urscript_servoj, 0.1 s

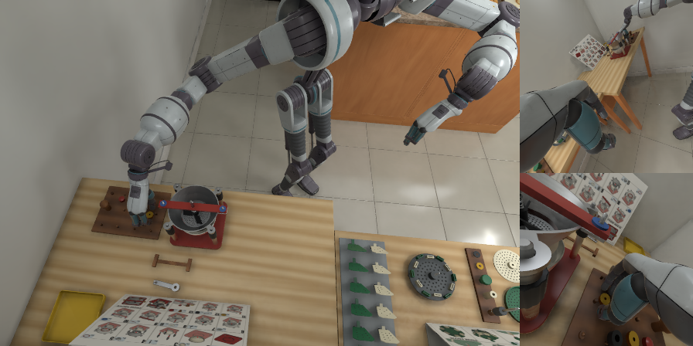R joints -36 17 76 99 57 -59 -10, -26 -867 35, 1 -1 -100, 61 -79 1, 33, tips 22 31 153, 34 85 154, 9 85 154. L joints 77 52 -75 133 85 -60 -15, 414 23 226, -2 -2 -100, 2 100 -2, 23, tips 21 -28 153, 22 -88 154, 9 -54 93. Torso joints 545. Base. Camera 552 -855 1113, -36 34 -87, 64 77 3
servoj([-0.6226, 0.2968, 1.3259, 1.7226, 0.9924, -1.0297, -0.1797]) # right
rq_move(184) # right
set_thumb([0.022, 0.031, 0.153]) # right
set_index([0.034, 0.085, 0.154]) # right
set_middle([0.009, 0.085, 0.154]) # right
servoj([1.3371, 0.9042, -1.3130, 2.3197, 1.4842, -1.0394, -0.2589]) # left
rq_move(205) # left
set_thumb([0.021, -0.028, 0.153]) # left
set_index([0.022, -0.088, 0.154]) # left
set_middle([0.009, -0.054, 0.093]) # left
set_torso([0.545])
set_base([0.000, 0.000, 0.0000])

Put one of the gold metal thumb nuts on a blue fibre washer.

servoj([-0.6222, 0.2965, 1.3253, 1.7221, 0.9910, -1.0287, -0.1803]) # right
set_index([0.022, -0.089, 0.154]) # left
set_base([0.000, 0.000, 0.0001])
